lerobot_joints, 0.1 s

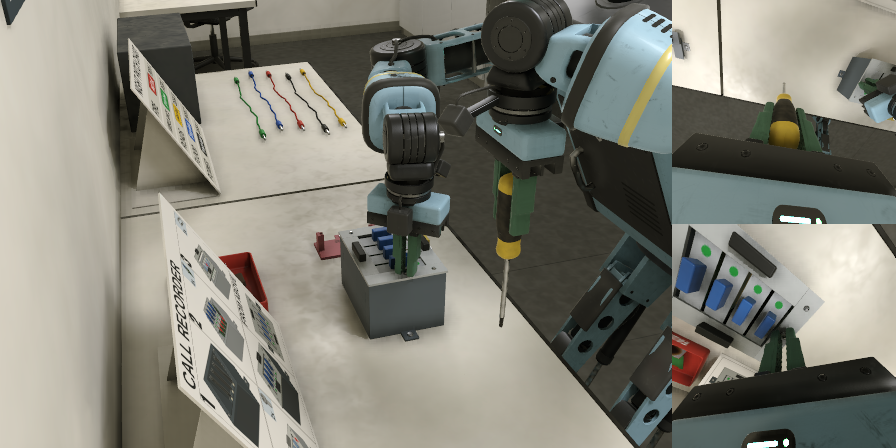R joints 109 -2 -89 78 -97 91 29, 477 82 118, 2 -1 -100, -77 64 -2, 8. L joints 134 61 -86 110 -73 106 -127, 435 313 312, -1 0 -100, 1 -100 0, 29. Torso joints 426. Base. Camera 794 965 702, -20 -85 -48, -97 25 -4
{"right_j1.pos": 108.9, "right_j2.pos": -1.8, "right_j3.pos": -88.7, "right_j4.pos": 77.7, "right_j5.pos": -96.8, "right_j6.pos": 90.8, "right_j7.pos": 29.1, "right_grip.pos": 7, "left_j1.pos": 134.4, "left_j2.pos": 60.6, "left_j3.pos": -86.0, "left_j4.pos": 110.2, "left_j5.pos": -72.7, "left_j6.pos": 106.5, "left_j7.pos": -126.9, "left_grip.pos": 26, "t1.pos": 426.0, "forward.pos": 0.0, "left.pos": 0.0, "turn_left.pos": 0.0}

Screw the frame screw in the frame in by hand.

{"right_j1.pos": 108.5, "right_j2.pos": -2.3, "right_j3.pos": -88.2, "right_j4.pos": 77.0, "right_j5.pos": -97.3, "right_j6.pos": 91.7, "right_j7.pos": 48.6, "right_grip.pos": 5, "left_j1.pos": 134.4, "left_j2.pos": 60.6, "left_j3.pos": -86.0, "left_j4.pos": 110.2, "left_j5.pos": -72.7, "left_j6.pos": 106.5, "left_j7.pos": -126.9, "left_grip.pos": 0, "t1.pos": 426.0, "forward.pos": 0.1, "left.pos": 0.0, "turn_left.pos": 0.0}
